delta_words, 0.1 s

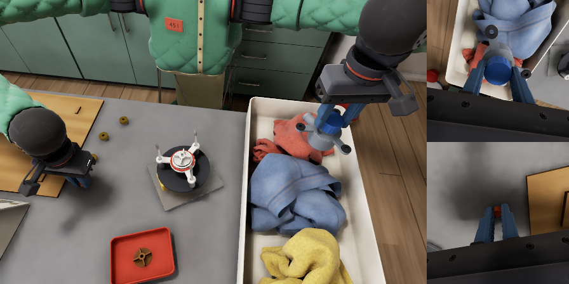R -308 608 296, 0 100 1, -99 0 11, 13. L 244 391 329, 0 100 1, -100 0 -6, 40. Base. Camera 1470, 3 82 57, 100 -3 0

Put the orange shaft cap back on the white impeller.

R right 2 up 19 away 1 tipaway 0 close 13 L right 0 tipaway 0 close 10 B500500500
